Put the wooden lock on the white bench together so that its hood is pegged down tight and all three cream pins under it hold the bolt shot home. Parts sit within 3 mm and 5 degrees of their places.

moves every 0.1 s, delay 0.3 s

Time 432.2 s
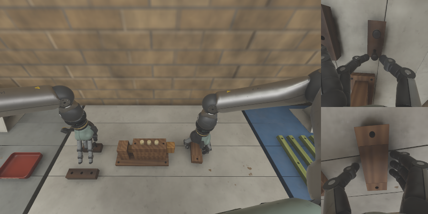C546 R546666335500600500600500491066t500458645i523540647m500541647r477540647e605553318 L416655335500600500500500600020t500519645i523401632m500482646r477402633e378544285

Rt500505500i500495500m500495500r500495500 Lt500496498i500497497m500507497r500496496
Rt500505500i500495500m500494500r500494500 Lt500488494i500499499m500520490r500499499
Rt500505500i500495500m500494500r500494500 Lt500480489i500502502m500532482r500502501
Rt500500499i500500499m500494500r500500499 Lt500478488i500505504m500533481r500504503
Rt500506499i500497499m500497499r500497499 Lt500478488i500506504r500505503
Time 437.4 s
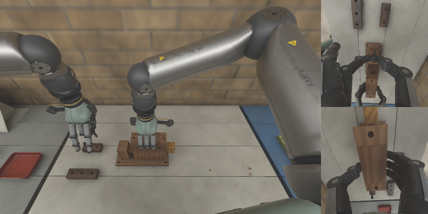C546 R487627325500600500500500400046t500467645i523531646m500531647r477531647e556527328 L433610325500600500500500600009t500513644i523422645m500486646r477414642e383515277

R502509499
R501508499
R501505499
hold
hold
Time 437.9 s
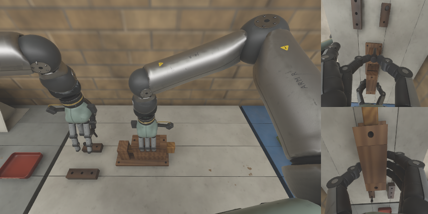C546 R487632325500600499500499400046t500467645i523531646m500531647r477531647e555530329 L433610325500600500500500600009t500513644i523422645m500486646r477413642e383515277

Rt500513497i500493499m500493499r500493499
Rt500501500i500500501m500500501r500500501
Rt500499500i500501500m500501500r500501500
hold
Rt500500499i500501499m500501499r500501499
R501500499t500499500
Rt500496500i500505500m500505500r500505500
Rt500491500i500508500m500509500r500509500
Rt500488500i500510500m500511500r500511500
Rt500492500i500508500r500508500
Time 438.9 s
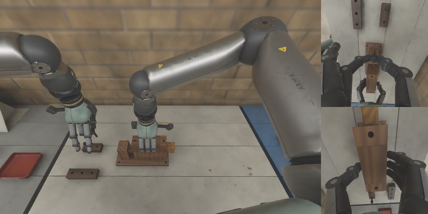C546 R487633325500600499500499400051t500464644i523533646m500533647r477533647e555531329 L433610326500600500500500600009t500513644i523422645m500486646r477413642e383515277

Rt500496500m500504500
hold
R501494499
R501485499
R504476499
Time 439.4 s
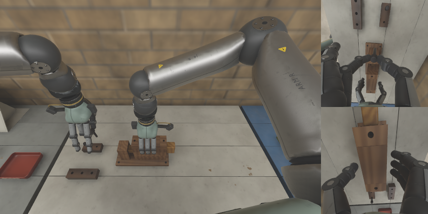C546 R487633325500600499500499400071t500454645i523543646m500544647r477543647e555531329 L433610325500600500500500600009t500513644i523422645m500486646r477413642e383515277

R508468499
R519471499e520478491
R535482500e531476488
R547493501e541484489 L508498499
R551500502500500500500e546496491 L519497500
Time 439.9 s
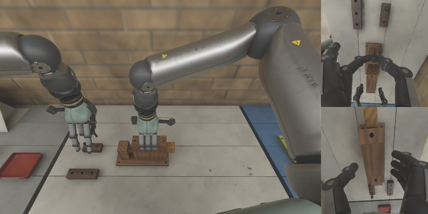C546 R489624325500600499500499400072t500454645i523544646m500544647r477544647e558526328 L434610325500600500500500600009t500513644i523422645m500486646r477413642e383515277

R552503502e546503490 L532497500499500500500
R553503502e547505487 L545497500497500500500
R552502502e547506484 L553496500497500500500
R551503501e546508481 L554495500498500500500
R550503500501500499500 L550496500498500500500
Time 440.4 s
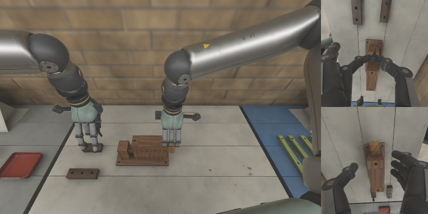C546 R512620326500600499500499400072t500454645i523544646m500544647r477544647e581519322 L441610326500600499500501600009t500513644i523422645m500486646r477413642e387514281

R547502500 L543499499498500500500
R537501500 L530505499t500480490m500534480
R526501500 L514512498
R514500500 L503513498
hold
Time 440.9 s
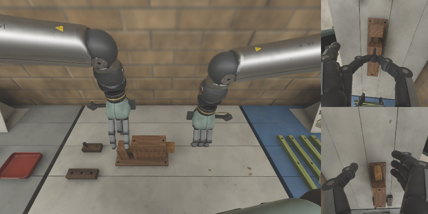C546 R539621327500600500500500400072t500454645i523544646m500544647r477544647e606524310 L467608326499600494500506600009t500513644i523422645m500486646r477413642e407512294

hold
hold
hold
hold
hold
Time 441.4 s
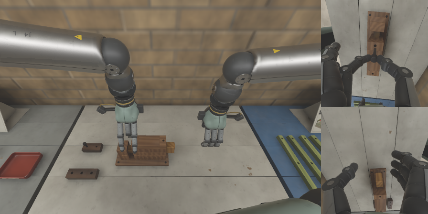C546 R547622328500600500500500400072t500454645i523544646m500544647r477544647e613526306 L472612326500600494500506600009t500513644i523422645m500487646r477413642e410515297

R498499499 L498500499
hold
hold
hold
L499503498
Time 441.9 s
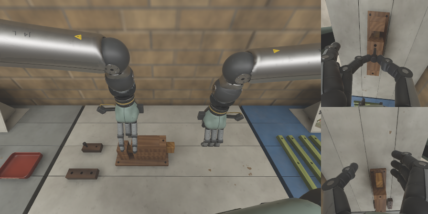C546 R547622328500600500500500400072t500454645i523544646m500544647r477544647e612526306 L472612326499600494500506600009t500513644i523422645m500487646r477413642e410515297

L499507498
L498509498
L498510499500499500500
L499511499
L500511499
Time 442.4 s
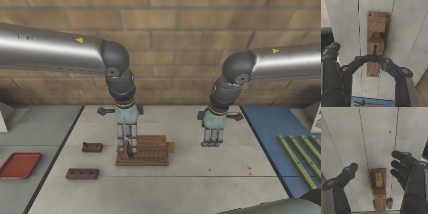C546 R547622328500600500500500400072t500454645i523544646m500544647r477544647e612526306 L471614326500600494500506600009t500513644i523422645m500487646r477413642e410516297

L499511499
L499511498
L499510498e503504503
L499508499
L499506499
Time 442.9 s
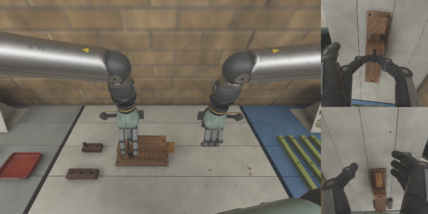C546 R547622328500600500500500400072t500454645i523544646m500544647r477544647e612526306 L471621326499600494499506600009t500513644i523422645m500487646r477413642e410520299

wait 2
Lt500484493m500527486r500499499
Lt500495498m500510496r500499500
Lt500501500m500500501
Lm500499500r500499499
Lt500501500
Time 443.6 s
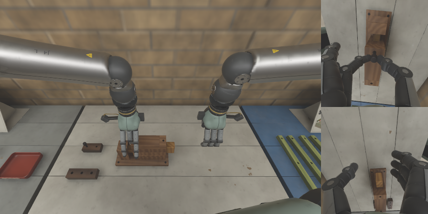C546 R547622328500600500500500400072t500454645i523544646m500544647r477544647e612526306 L471624326500600494499506600009t500513644i523422645m500486646r477414642e411521300

L499500498t500501500m500500499r500501501
Lt500503500m500498500r500502502
Lt500508500i500492496m500494500r500495497
Lt500510500i500486492m500493500r500491494
Lt500507500i500483489m500495500r500489492
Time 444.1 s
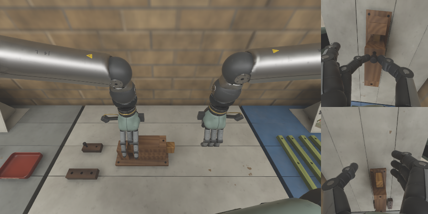C546 R547622328500600500500500400072t500454645i523544646m500544647r477544647e612526306 L471624326499600494499506600014t500515644i523422645m500484646r477413641e411521300

Li500485489r500494495
Lt500501501i500489492r500496497
L499497499i500492494r500496496
L499488499i500495496
L497479499i500497498
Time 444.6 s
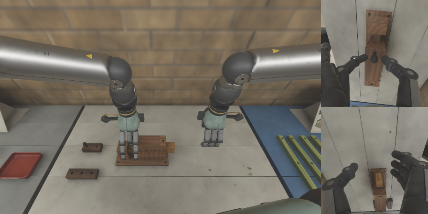C546 R547622328500600500500500400072t500454645i523544646m500544647r477544647e612526306 L471624326500600494499506600029t500524644i523407636m500478646r477406637e411521300

L483479501r500495496
L466485503501500500500
L454497504
L448508505501500500500e468504483
L446513506502500500500r500496497e469506482
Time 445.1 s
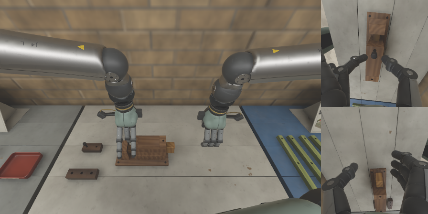C546 R547622328500600500500500400072t500454645i523544646m500544647r477544647e612526306 L468617326499600494500506600029t500524645i523397629m500477646r477406636e407518297

L446513507
L446513506501500500500r500496496
L447513505502500500500r500497497
L447513505
L447514506
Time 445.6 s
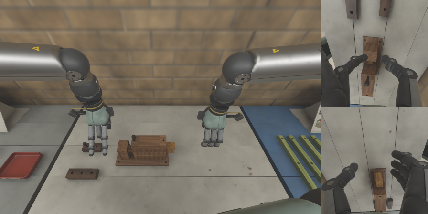C546 R547622328500600500500500400072t500454645i523544646m500544647r477544647e613526306 L444620329500600497500503600029t500524645i523397629m500477646r477401632e390520287

L451518506501500501500e481518487
L458522505502500501500e484521490
Re498497501 L469525503e488521496
L482528501e492524501
L492531500e497524505
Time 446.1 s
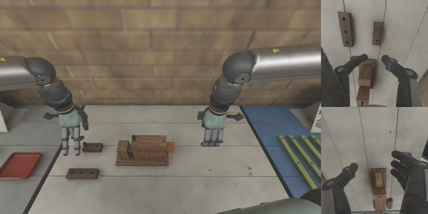C546 R547621328500600500500500400072t500454645i523544646m500544647r477544647e613526306 L413629334501600499500501600029t500524645i523398629m500477646r477398629e376527277

L497532499e501520507
L500526500
L502520499
L502511499
hold
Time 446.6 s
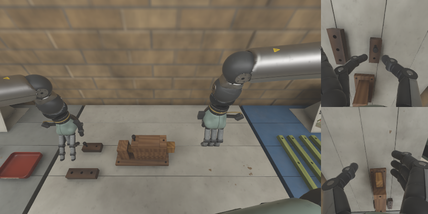C546 R547621328500600500500500400072t500454645i523544646m500544647r477544647e613525306 L403645335500600500500500600029t500524645i523398629m500477646r477398629e373539277

hold
hold
L500499499
L500500499t500497500m500501501
L500504500t500494500m500504501
L500508500m500504500
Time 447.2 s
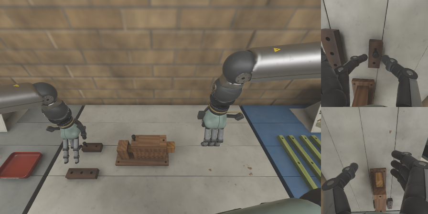C546 R547621328500600500500500400072t500454645i523544646m500544647r477544647e613525306 L403651335500600500500500600029t500524645i523398629m500477646r477398629e373542278

L501510499t500494500m500506500
L501509499t500494500m500506500
Lt500494500m500505500e500508502
L500501499t500494500m500506500
Lt500499499m500502499
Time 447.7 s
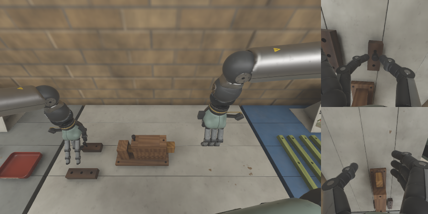C546 R547621328500600500500500400072t500454645i523544646m500544647r477544647e613525306 L403655335500600500500500600019t500518645i523398629m500482647r477398629e373543279

Lt500491496i500501501m500515494r500503502
Lt500483491i500504504m500527485r500506505
Lt500476487i500508506m500535479r500506505
Lt500477488i500507506r500506505
Li500506505r500506505
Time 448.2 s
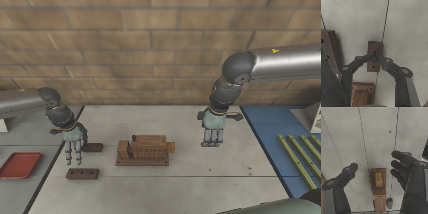C546 R547622328500600500500500400072t500454645i523544646m500544647r477544647e613526306 L403656335500600500500500600011t500515645i523398630m500486647r477399630e373546279

L501499499i500507505r500507505
Lr500507504
L501498500r500507504
Li500505503r500507504
Li500505503r500507504
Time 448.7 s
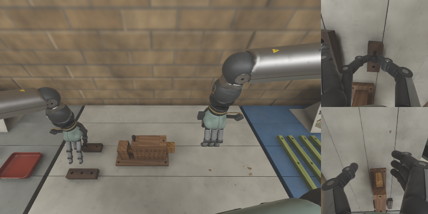C546 R547622328500600500500500400072t500454645i523544646m500544647r477544647e613526306 L403656335500600500500500600009t500513644i523409638m500487646r477408638e373546279

Li500505503r500507504
L500493499r500507503
L500483499
L501469499500500499500
L501454499
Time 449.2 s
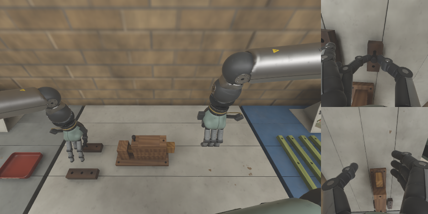C546 R547622328500600500500500400072t500454645i523544646m500544647r477544647e613526306 L403656335500600500500500600009t500513644i523415642m500487646r477419644e373546279

L504446498e501473493
L509445497499500500500
L518450496
L529456495e515469505
L539464494e520469510
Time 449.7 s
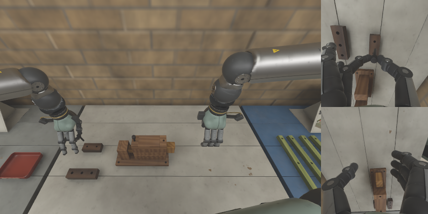C546 R547622328500600500500500400072t500454645i523544646m500544647r477544647e613526306 L405634335501600500500500600009t500513644i523416643m500487646r477423645e372537275

L546472492499500500500e524473514
L551480491e527477516
L553484491499501500500e528483518
L554486490e528488520
L553487490499500500500e529491520
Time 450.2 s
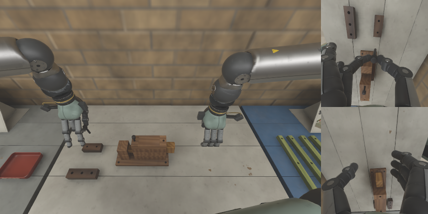C546 R547622328500600500500500400072t500454645i523544646m500544647r477544647e612526306 L424614332500600499500501600009t500513644i523416643m500487646r477423645e379521277

L553488491e532490519
L553489492499500499500e537483516
L554489493e540483515
L553491493e539491516
L555495495e541498518
